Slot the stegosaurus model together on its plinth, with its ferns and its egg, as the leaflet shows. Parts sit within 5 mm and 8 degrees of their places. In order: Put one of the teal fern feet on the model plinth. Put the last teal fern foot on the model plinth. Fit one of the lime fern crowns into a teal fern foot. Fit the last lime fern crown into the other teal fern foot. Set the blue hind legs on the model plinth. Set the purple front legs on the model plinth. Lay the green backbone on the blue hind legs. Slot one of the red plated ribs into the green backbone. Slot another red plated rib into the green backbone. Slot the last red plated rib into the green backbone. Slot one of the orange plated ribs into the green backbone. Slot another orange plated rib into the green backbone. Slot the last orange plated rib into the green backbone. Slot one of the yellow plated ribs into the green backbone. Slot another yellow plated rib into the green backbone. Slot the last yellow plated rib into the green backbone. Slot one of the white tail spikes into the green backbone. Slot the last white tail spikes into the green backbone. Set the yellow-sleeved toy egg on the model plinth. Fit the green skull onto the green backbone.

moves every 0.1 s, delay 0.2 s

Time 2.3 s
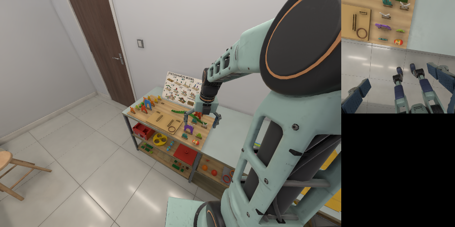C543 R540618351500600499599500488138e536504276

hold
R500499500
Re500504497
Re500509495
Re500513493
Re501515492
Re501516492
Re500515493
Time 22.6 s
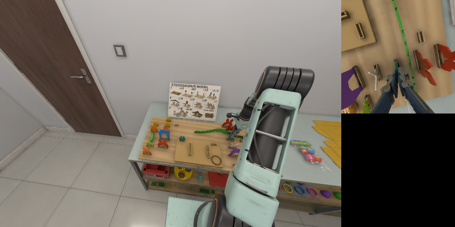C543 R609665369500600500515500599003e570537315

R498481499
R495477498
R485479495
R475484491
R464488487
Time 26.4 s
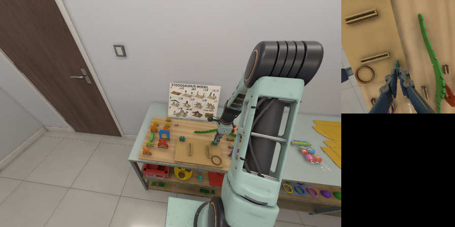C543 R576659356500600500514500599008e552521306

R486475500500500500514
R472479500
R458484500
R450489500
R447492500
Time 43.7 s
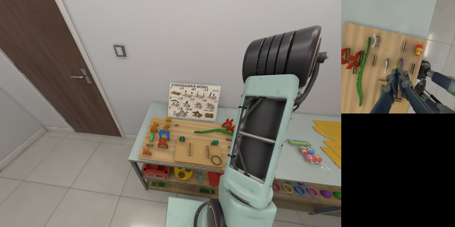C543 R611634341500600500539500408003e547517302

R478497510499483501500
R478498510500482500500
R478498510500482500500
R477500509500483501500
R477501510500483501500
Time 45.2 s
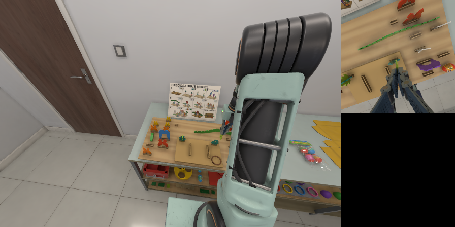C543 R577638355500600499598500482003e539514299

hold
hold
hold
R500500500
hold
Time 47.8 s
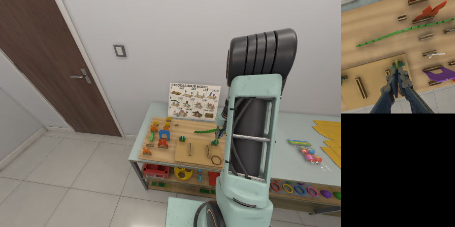C543 R575650357501600500599499486003e539519305

R500506500
R500505500
R500505500
R500505500
R500505500
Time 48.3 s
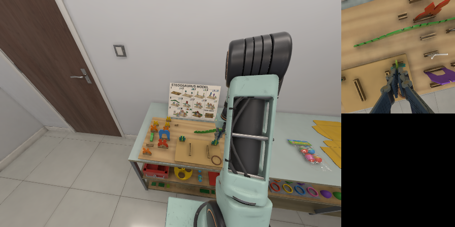C543 R575653357501600500599499486003e539520307

R500505499
R500505499
R500503500
hold
hold
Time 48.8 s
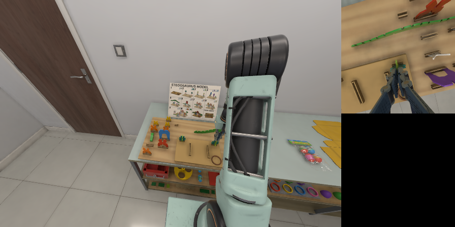C543 R575656356501600500599499486003e540521309

hold
R500500500500500500514
R500500500500500500503
hold
hold
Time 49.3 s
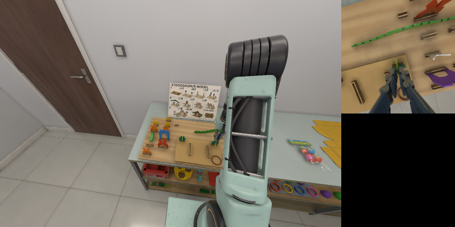C543 R575656356501600500599499486018e540521309

hold
hold
R500499500
R500493500
R499487500
R495481501500498500500
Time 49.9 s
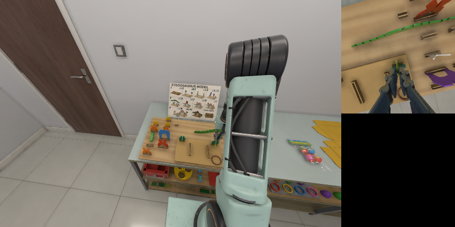C543 R575655356501600500599499486008e539520308

R490478502500495500514
R482480503500490500500
R475484504500485500500
R470487504499482500500
R467489504499481500500
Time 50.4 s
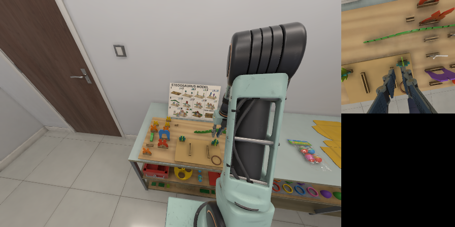C543 R568645358501600501600499500022e536515301

R466490506500481500500
R464491506500482500500
R463491506500482500500
R463492505500482500500
R462493506500482501500
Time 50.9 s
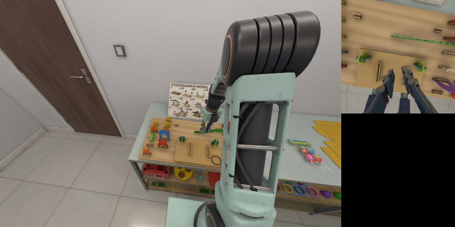C543 R549639361501600500594499534022e531512295

R462494506500482501500
R462494506500481500500
R462495506500481500500e487501500
R461495506500482500500
R461496506499482500500
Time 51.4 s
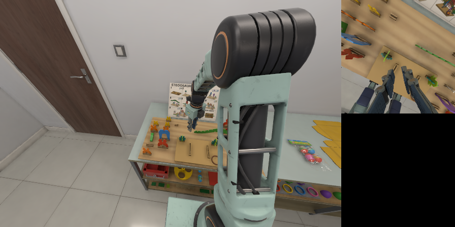C543 R529636364501600501576499565022e526512294

R463497505499482501500
R463498506500482501500
R463499506500482500500
R464500506500481500500
R466501505500481501500
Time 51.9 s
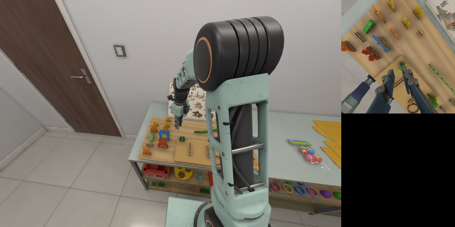C543 R508634367501600500550500587022e520514296

R468503504500482501500
R470505505501482500500
R474508504501483500500
R482508503500489501500
R491508501
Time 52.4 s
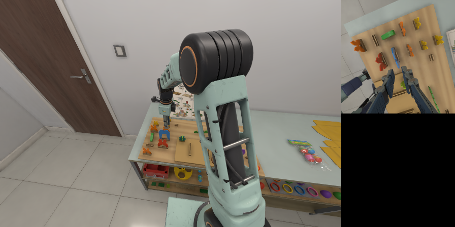C543 R492636370501600500518500598022e516518300

R496505501
hold
hold
hold
R501505500
R501511499
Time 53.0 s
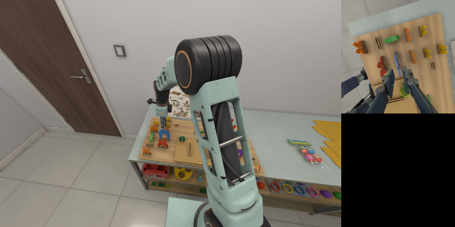C543 R489639370500600500514500599022e515519302

R500518499
R500521500
R500521500
R500517500
R500512500
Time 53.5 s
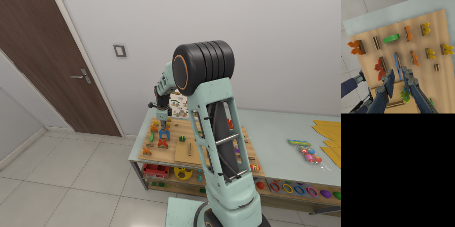C543 R489648370500600500514500599022e513523306

R500508499
R500503500
hold
R500500500500500500478
hold
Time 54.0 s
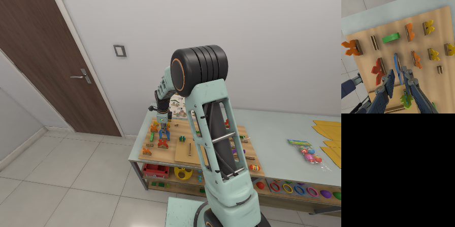C543 R489651370500600500514500599022e513524308

hold
hold
hold
hold
R500499500
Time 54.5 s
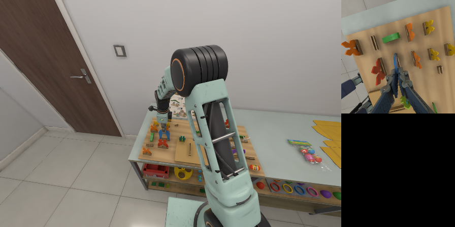C543 R489651370500600500514500599003e513524307

R500494500
R500486500
R501478499
R504473498500502500500
R508476496500508500500
R511481494500515500500
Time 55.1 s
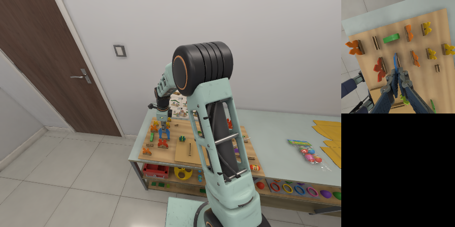C543 R490644370500600500515500599003e515520303

R513485493499518500500
R515486492499518499500e501491486
R517487492500518499500e501491486
R517488492500518500500e504491486
R518489491499518500500
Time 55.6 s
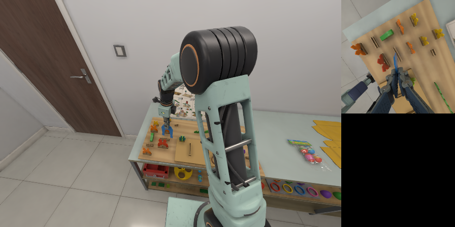C543 R496635366500600500542500591003e517514295

R518490491499518500500
R518491491500518500500
R519492491500518500500
R518493491499517500500
R519494490499518499500
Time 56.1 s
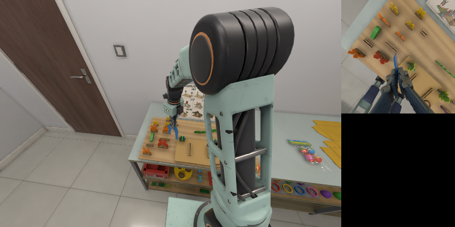C543 R506629361500600500570500571003e520510288

R519495490500518499500
R519496490500518500500
R518498491500518500500
R518499491499518500500
R518501491499518500500
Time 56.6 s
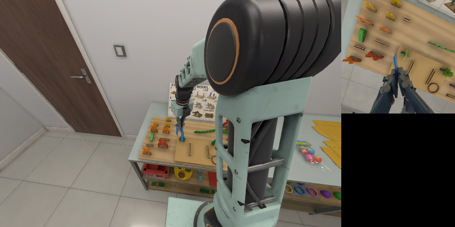C543 R516626356500600500590500544003e524507283

R518502491500517500500
R517505491500517499500
R516507492500518499500
R515512493499518500500
R515515493500517500500
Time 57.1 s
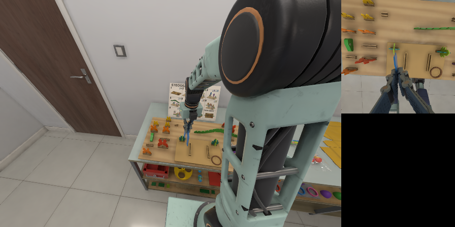C543 R526628351501600500599499512003e526506280

R512521494500514500500
R508524496500510500500
R505521498500505500500
R502513499
R500506499
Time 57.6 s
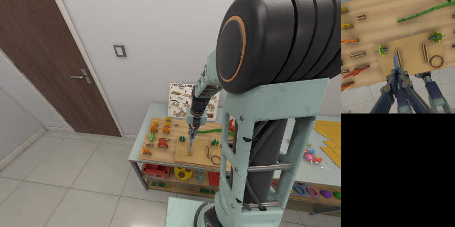C543 R532638348500600499599500486003e525508285

hold
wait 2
R500500500
R501501500
R502503500
R501504500
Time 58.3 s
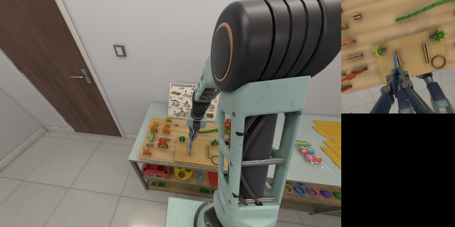C543 R532641348500600499599500486003e525509287

R501504500501500500500
R500504500
R500505500
R500505500
R500505500
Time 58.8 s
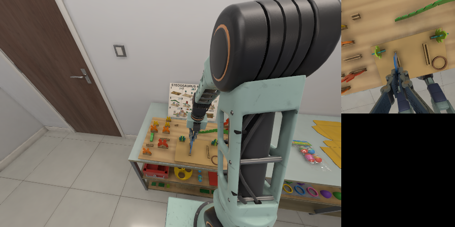C543 R532643348500600500599500486003e525509288

R500505499
R500505499
R500505500
R500505500
R500505500
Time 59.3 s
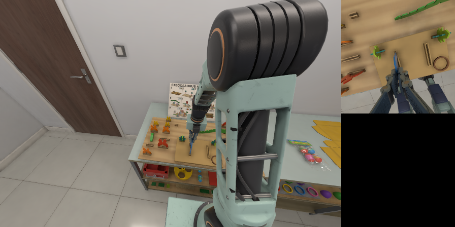C543 R532646348500600500599500486003e524510290

R500503500
hold
hold
R500501500500500500514
R500501501500500500505
hold
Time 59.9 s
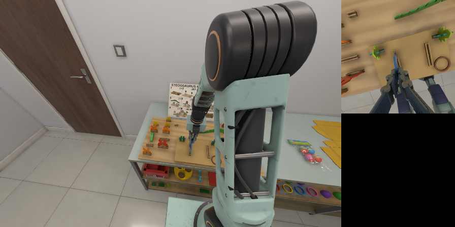C543 R532647347500600500599500486003e524511291

R500500500
R500496499
R500490500
R501483500
R502476500
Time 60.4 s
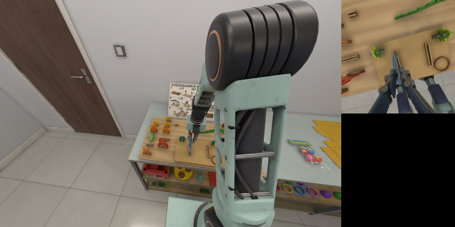C543 R532646348500600500599500486011e524510290

R506476499500504500511
R512482498500509500500
R519489497500514500500
R523492497499516500500
R526494497499517500500
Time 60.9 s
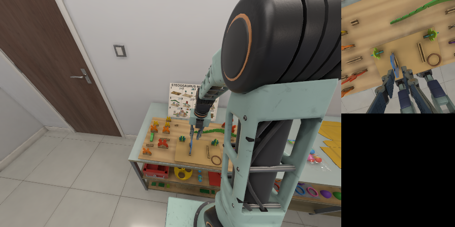C543 R537635347500600500597500474022e528507282

R527496497500518500500
R528497496500518500500
R529498496500518500500
R530499496500518500500e501501503
R531499496500518500500
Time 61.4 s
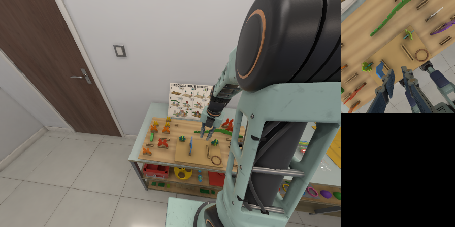C543 R552633345500600500583500444022e531506282

R530500496500517499500
R532501495500518499500
R530502495500517500500
R530502495500517500500
R531502496500518499500
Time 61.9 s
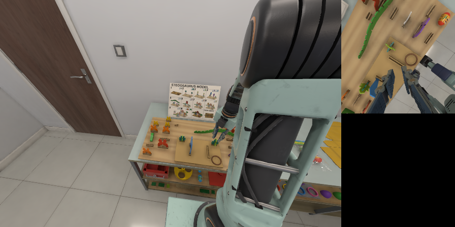C543 R568633342499600500560500420022e533507285

R531503496500518499500
R531504496500517500500
R531505495500517500500
R530505496500517499500
R528506496500518499500
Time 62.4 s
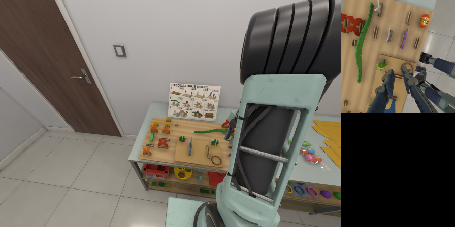C543 R585635340499600500531500405022e537510292

R527507496500518500500
R527508496500518500500
R525509496500517499500
R521511497501517499500
R517512498501513499500
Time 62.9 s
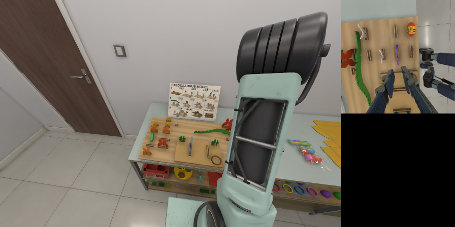C543 R599639338500600499498499400022e541515300

R511511498500506500500
R504508499
hold
hold
hold
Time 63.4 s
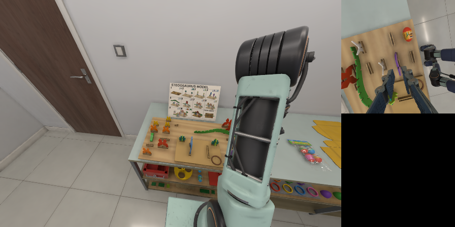C543 R604644337500600500486500401022e545518305

hold
R501505500
R500511500
R500517500
R500521500
R500521500
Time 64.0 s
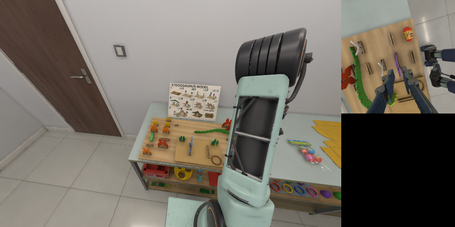C543 R604647337500600500485500401022e546520307

R500517500
R500512500
R500508500
hold
hold
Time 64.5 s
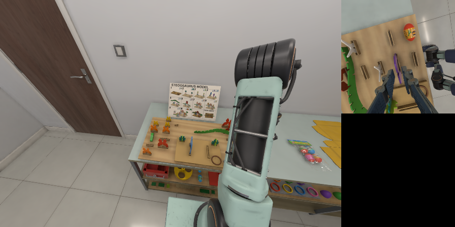C543 R604656337500600500486500401022e549524311

R500500500500500500478
hold
hold
hold
hold
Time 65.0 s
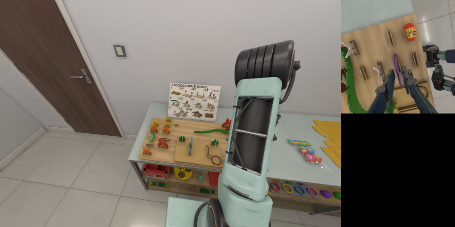C543 R604657337500600500486500401011e549524311

hold
R500499500
R500493500e494497498
R499486500
R497480500500499500500
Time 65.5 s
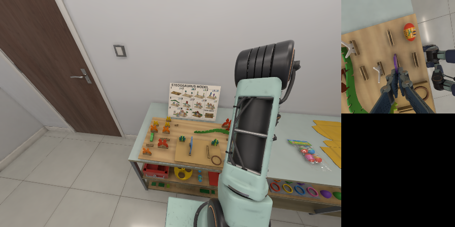C543 R604656337500600500486500401003e548524310

R495477501500496500500
R492481501500490500500
R488487502500484500500
R486490502500482500500
R484491502499482500500
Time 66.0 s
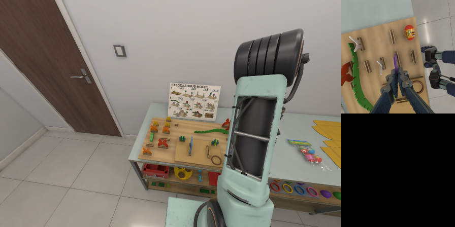C543 R601646338500600500496500400003e544518304

R483492502499481500500
R482493503499481500500
R482493503500482501500
R481494503500481501500
R481495502500481500500
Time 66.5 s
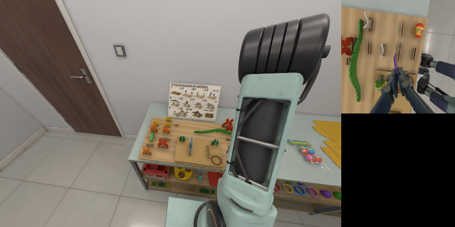C543 R592642339500600500531500405003e541513297

R481495503500482500500
R481495503499482501500
R481496503499481501500
R481498503500481500500
R481498503500482500500
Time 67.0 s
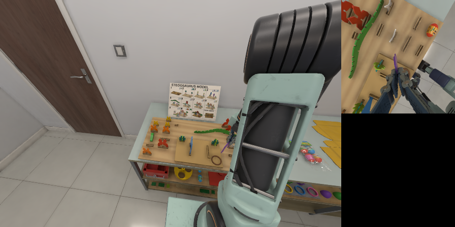C543 R582639340500600499562500421003e538510292

R482499502500482500500
R481500503500481500500
R482501503500481500500
R482502503500482500500
R483505502500482501500
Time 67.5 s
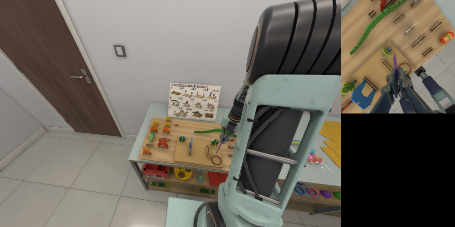C543 R572638342500600499585500448003e537508288

R484507502500482501500
R486510502500482500500
R488512502500484500500
R492513501500490500500
R496512500
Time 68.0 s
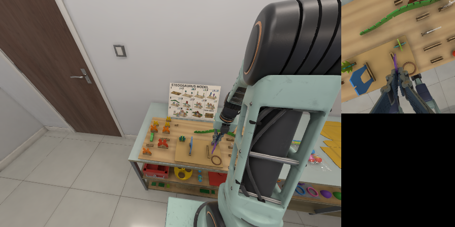C543 R564642343500600499598500480003e536509289

R498507500
R500502500500500500500
hold
R500500500
hold
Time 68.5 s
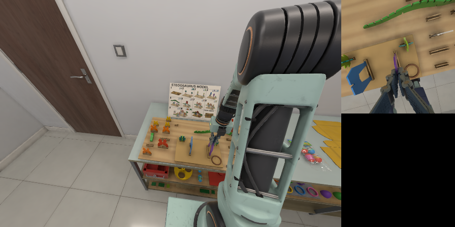C543 R562646343500600499599500485003e536510292

R499501500
R499502501
R499503501
R499504500
R500504500
R500504500
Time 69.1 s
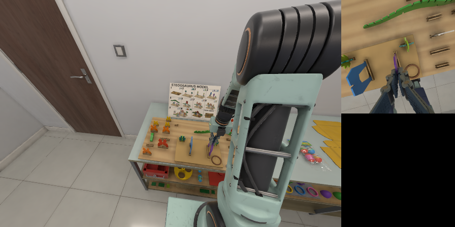C543 R562647343500600499599500485003e536511293

R500505500
R500505500
R500505500
R500505500
R500505500
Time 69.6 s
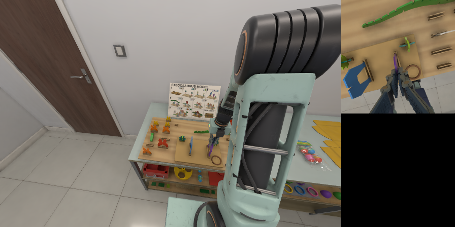C543 R562650343500600499599500485003e536512295

R500504500
R500504500
R500504500
R500503500e496501503
hold
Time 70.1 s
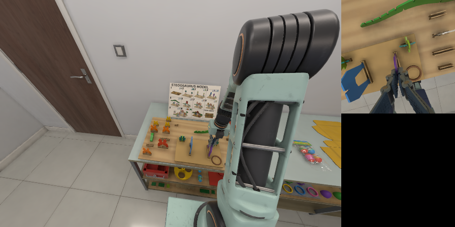C543 R562652343500600499599500485003e537513296

R500500500500500499500
hold
hold
R500500500500500500514
R500500500500500500505
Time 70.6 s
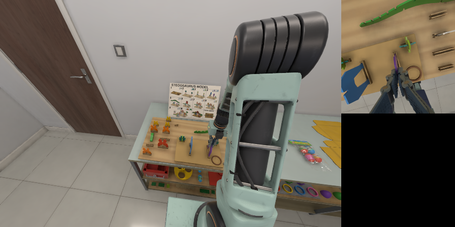C543 R562653343501600499599499485003e535513297

hold
R499500500
R499499500
R500493500
R500486500
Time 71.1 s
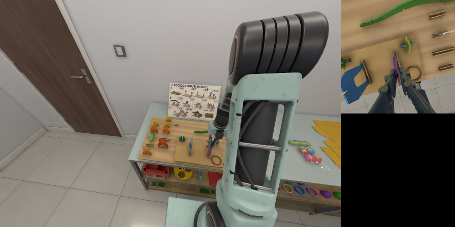C543 R562653343501600499599499486011e535513297

R501479501
R502475502500498500511
R505480506500492500500
R508489509500486500500
R510494513500482500500
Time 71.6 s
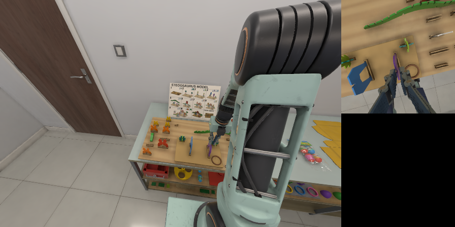C543 R562643344501600500599499488015e535509290

R511496513500481500500
R512497514500482500500
R512498515500482500500
R513498516500481500500
R513499516500481500500
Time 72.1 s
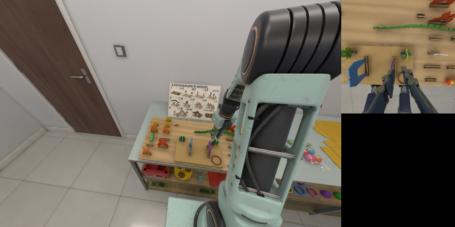C543 R568640351500600500598500521022e539511293

R513500516500482500500
R514501516500482499500
R513501516500482499500
R513501516501481500500
R513502517501481500500
